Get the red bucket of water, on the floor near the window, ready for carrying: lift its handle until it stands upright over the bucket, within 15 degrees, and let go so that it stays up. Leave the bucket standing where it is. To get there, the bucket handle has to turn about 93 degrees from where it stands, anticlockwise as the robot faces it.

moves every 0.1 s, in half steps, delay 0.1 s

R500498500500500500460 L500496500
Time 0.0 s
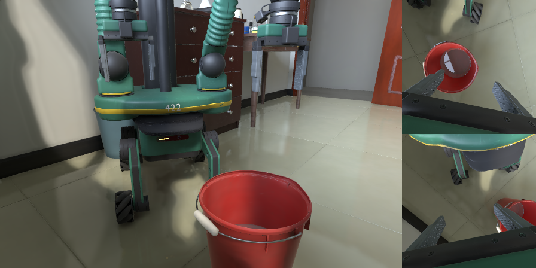C518 R451517430500600500597500525110e419432499 L550523411500600500597500525110e527443485

R509506489499500498460
R525516471501498496460
R540530452500498492468
R552542438501496489500 L499498502
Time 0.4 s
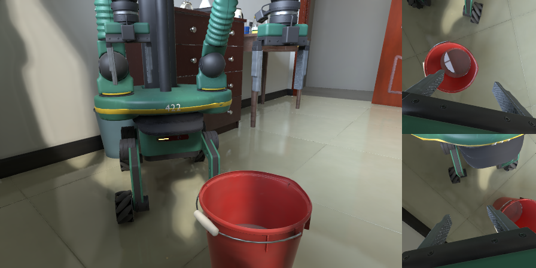C518 R456521425503600500596497526067e422432492 L550523411500600500597500525110e527443485

R560546429500496487500 L499498502
R561548427500496487500
R562550429498496486500
R561552427497496484500
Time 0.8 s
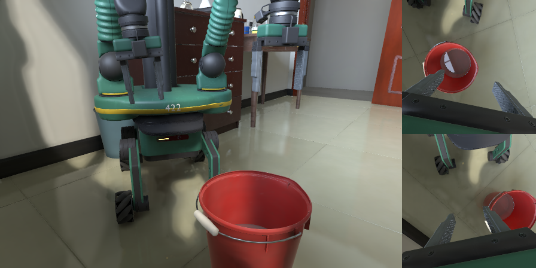C518 R467530411510600502595490529064e427435478 L550523411500600500597500525110e527443485

R561552427497496484500
R560554429499496482500
R560556429499496482500
R558556430497496482500
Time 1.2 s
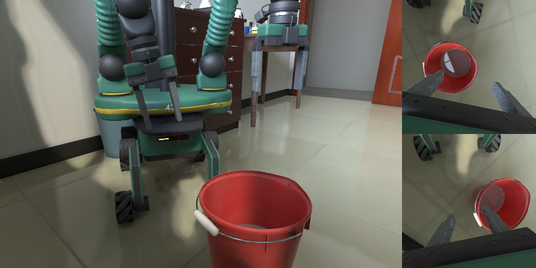C518 R479542396521598503593480532064e433443461 L550523411500600500597500525110e527443485

R559558432496494480500
R557560432497494478500
R555566435496494474500
R553570440496494472500
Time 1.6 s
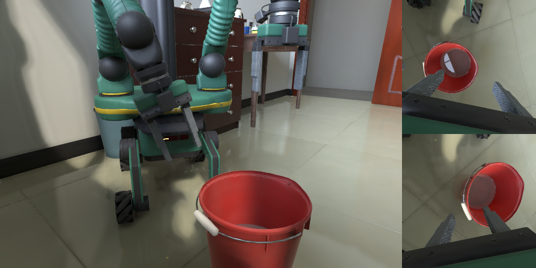C518 R492556382533594504588467536064e437456444 L550523411500600500597500525110e527442485

R545568449496494472500
R536564460496494472500
R526552475494496475500
R514538485495498478500
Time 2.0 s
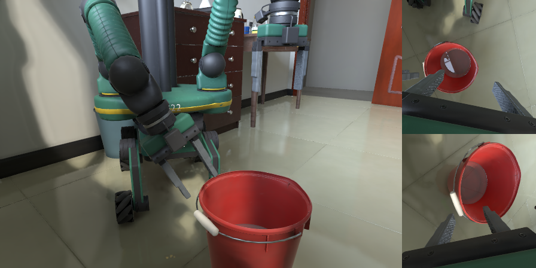C518 R501571372550586504578453540064e435472431 L550523411500600500597500525110e527442485

R506522494495498485500
hold
hold
hold
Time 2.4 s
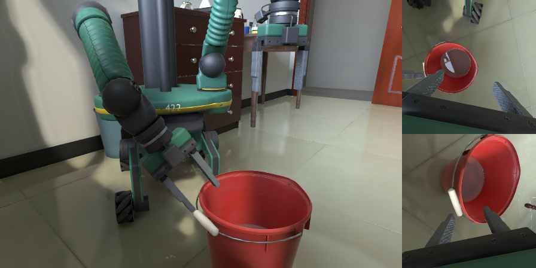C518 R502575371557582503573447543064e431478427 L550523411500600500597500525110e527442485

hold
hold
hold
R499494502
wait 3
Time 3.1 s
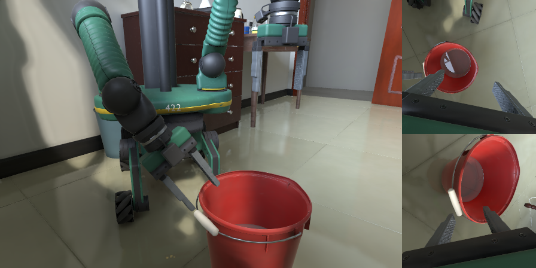C518 R502575371557582503573447543064e430477428 L550523411500600500597500525110e527442485

R500522500
R502546499
R505562503502500499500
R510560505
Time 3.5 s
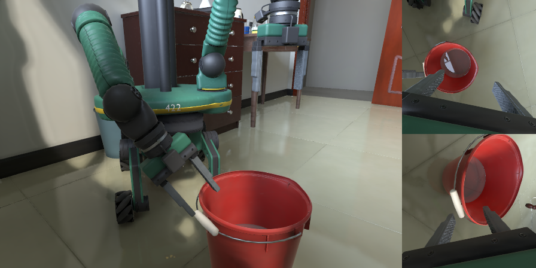C518 R502580371557582503573447542064e431481426 L550523411500600500597500525110e527442485

R516556510500500500500
R521546513
R526532515
R526514515
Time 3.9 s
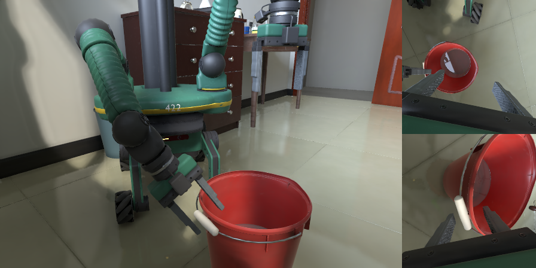C518 R505592373557582504573447542064e433489424 L550523411500600500597500525110e527442485

R513480509
R500448500
R498428499
R503422503
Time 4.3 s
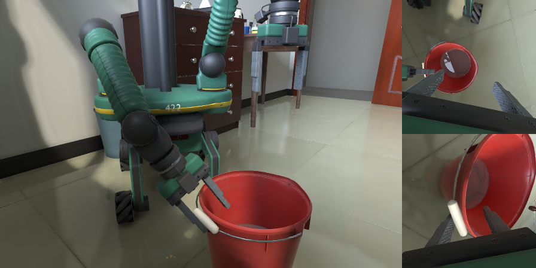C518 R508590374557582503573447542064e434487425 L550523411500600500597500525110e527442485

R511424509
R516432512
R518446511
R517460509
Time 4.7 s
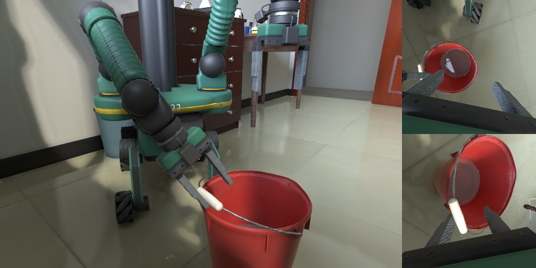C518 R510575375557582503574447542064e435477429 L550523411500600500597500525110e527442485

R511478507
hold
hold
hold
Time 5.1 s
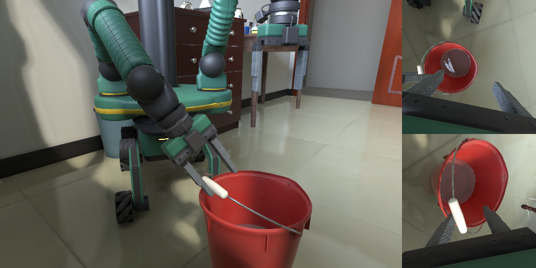C518 R512570377557582503574447542064e436474431 L550523411500600500597500525110e527442485

R512482507500498500460
R525468513500498500460
R543458524500498500463
R552458532
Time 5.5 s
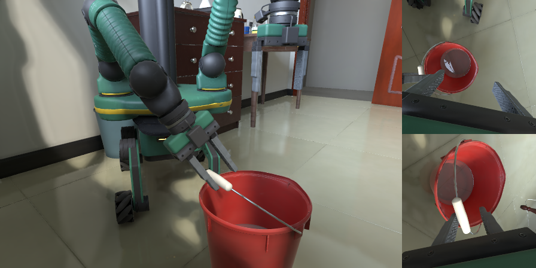C518 R514567378557582504573447543042e437472432 L550523411500600500597500525110e527442485

R557458535
R559464536499500498497
R557474535
R552482534
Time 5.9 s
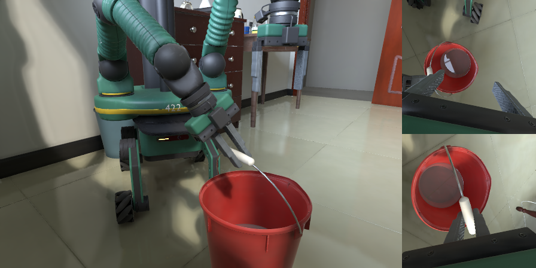C518 R526559384557582504573447543021e443468436 L550523411500600500597500525110e527443485

R542490527
R529494518
R514496510
hold
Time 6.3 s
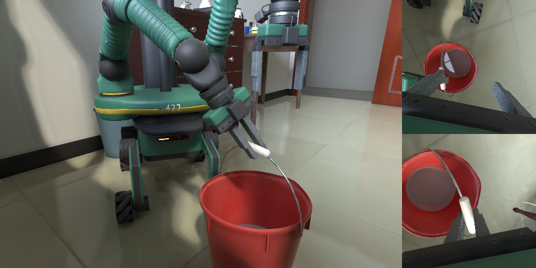C518 R535557390557582504573447543021e448467439 L550523411500600500597500525110e527442485

hold
hold
hold
R498494501500500500540
R496490499500500500540
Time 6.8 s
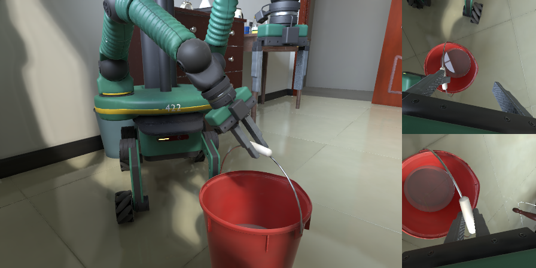C518 R536557390557582504573447543020e448467439 L550523411500600500597500525110e527442485

R487478500500500500540
R477464499500500500540
R461442497500500500540
R451428496500500500540
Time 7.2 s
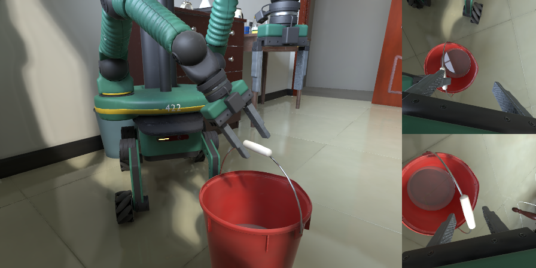C518 R533552390557582504573447543068e446465440 L550523411500600500597500525110e527442485

R445420498502498499534
R447422497
R458438498
R471456501
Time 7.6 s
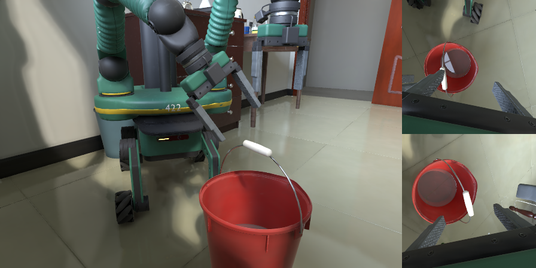C518 R522537389557582504573447543110e438456445 L550523412500600500597500525110e527443485

R485476500
R494488500
hold
hold
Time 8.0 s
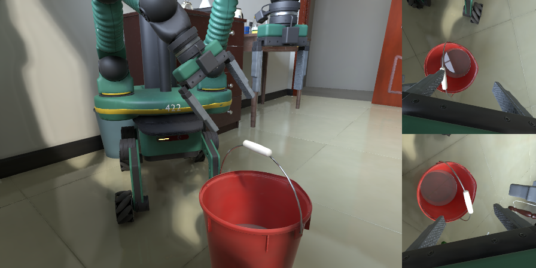C518 R519533389557582505573447543110e436453447 L550523411500600500597500525110e527443485

hold
hold
hold
hold
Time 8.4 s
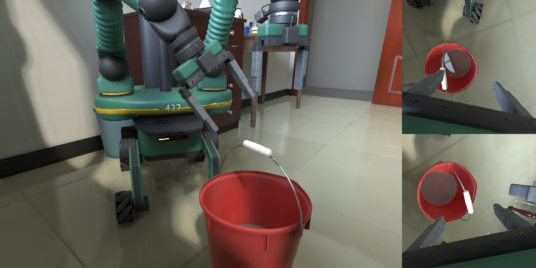C518 R519533389557582505573447543110e436453447 L550523411500600500597500525110e527443485

hold
hold
hold
hold
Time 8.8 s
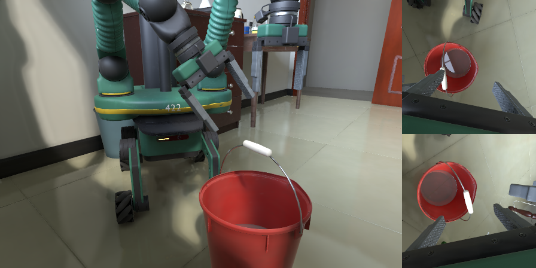C518 R519533389557582505573447543110e436453447 L550523411500600500597500525110e527443485

done
